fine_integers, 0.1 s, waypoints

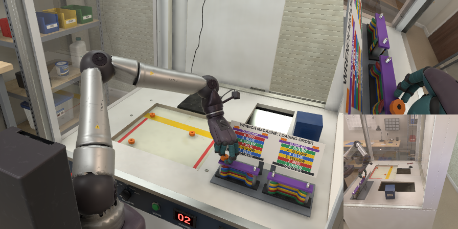R 457 -210 90, 1 1 -100, -58 -81 -1, 29, tips 15 25 124, 24 69 125, 5 68 125, -10 42 58, -22 41 52. Base. Camera -337 -417 693, 78 40 -49, 46 -89 1
45701,-21012,8985,-29783,9618,-45,2885,1491,2478,12414,2410,6899,12530,542,6827,12467,-1038,4229,5762,-2206,4145,5241,0,0,0

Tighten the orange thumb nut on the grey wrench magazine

45760,-20883,8941,-30682,-6383,64,2961,1465,2423,12415,2411,6918,12522,643,6985,12563,-1038,4029,6362,-2176,3959,5816,22,-32,2
